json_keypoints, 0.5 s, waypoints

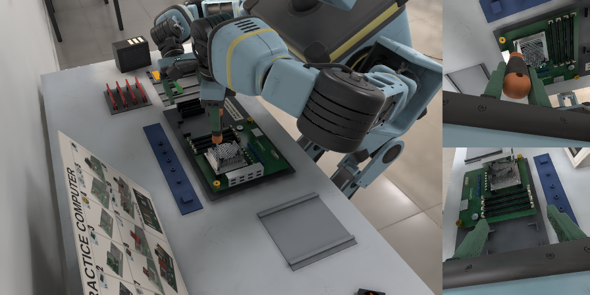R 397 -137 130, 0 82 -57, 100 1 0, 90. L 407 102 211, -1 -1 -100, -50 -86 1, 31. Base. Camera 659 735 732, -29 -69 -66, -92 40 -2
{"right": {"points": [397.3, -235.3, 198.9, 341.9, -137.3, 130.0, 451.9, -136.6, 130.3]}, "left": {"points": [407.6, 103.3, 331.1, 393.8, 80.1, 211.4, 419.6, 124.5, 210.9]}, "base": [0.0, 0.0, 0.000]}

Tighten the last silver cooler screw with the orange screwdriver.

{"right": {"points": [397.9, -235.8, 197.9, 342.1, -137.2, 130.1, 452.2, -136.5, 130.0]}, "left": {"points": [407.3, 102.9, 323.8, 401.3, 93.3, 203.9, 411.4, 110.6, 203.7]}, "base": [-0.6, 0.0, 0.000]}
